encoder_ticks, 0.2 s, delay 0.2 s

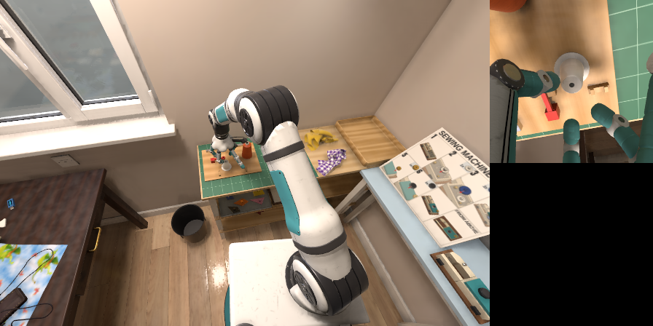R joints -23 47 86 0 47 -97, 623 238 98, 0 0 -100, -50 87 0, 45, tips 0 -32 145, 110 -35 132, 17 24 145, -17 24 145, -110 -35 132. Torso joints 719. Camera 17 183 855, 59 -4 -80, -7 -100 0
1789,2583,3021,2049,2585,942,45,0,-32,145,110,-35,132,17,24,145,-17,24,145,-110,-35,132,719

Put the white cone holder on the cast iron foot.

1789,2574,3023,2049,2593,942,52,0,-34,147,113,-37,129,20,28,147,-20,28,147,-112,-36,130,703
